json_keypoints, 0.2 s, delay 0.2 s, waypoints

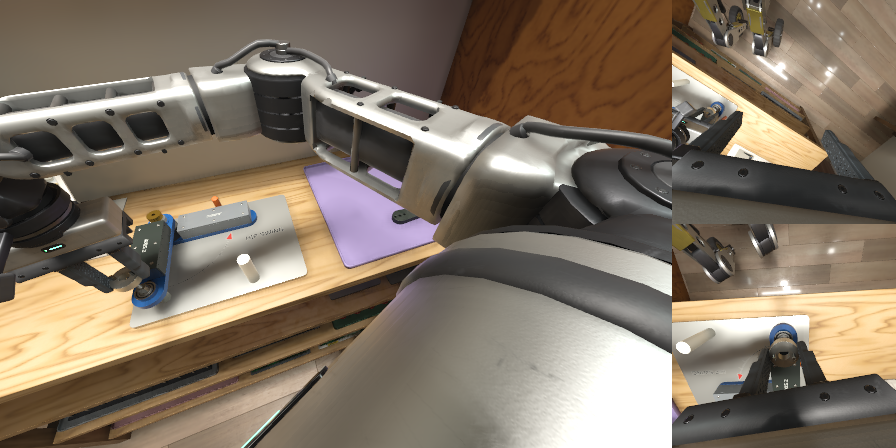R 429 73 120, 1 0 -100, 23 97 0, 37. L 300 310 353, 0 0 -100, 0 100 0, 110. Base. Head -42 50. Camera 97 -52 435, 48 -43 -77, -67 -74 0
{"right": {"points": [428.3, 73.2, 239.9, 422.6, 45.6, 119.9, 435.3, 100.7, 119.9]}, "left": {"points": [299.8, 309.9, 473.4, 299.7, 374.9, 353.4, 299.9, 244.9, 353.5]}, "base": [0.0, 0.0, 0.000], "head": [-0.734, 0.873]}

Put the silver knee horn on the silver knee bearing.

{"right": {"points": [428.3, 71.9, 215.6, 423.8, 48.9, 95.6, 433.9, 94.4, 95.6]}, "left": {"points": [298.9, 310.6, 473.5, 298.8, 375.6, 353.5, 299.0, 245.6, 353.5]}, "base": [-0.9, 0.0, 0.000], "head": [-0.733, 0.872]}
